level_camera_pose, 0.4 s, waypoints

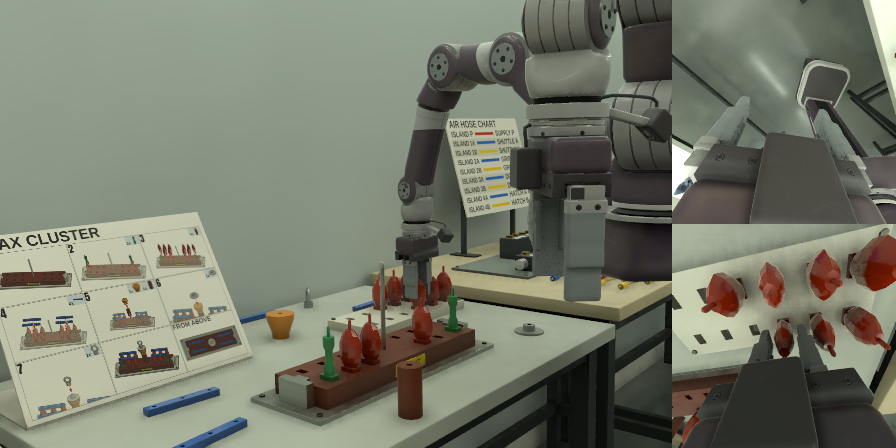R 169 340 1524, 0 100 0, 68 0 73, 37. L 201 129 628, -1 100 1, 3 -1 100, 94. Base. Camera 1222, 0 12 99, 100 3 0
R542585631500600500568500573037 L550532407499600501503499600094 B500500500

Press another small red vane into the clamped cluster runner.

R542585631500600500568500573000
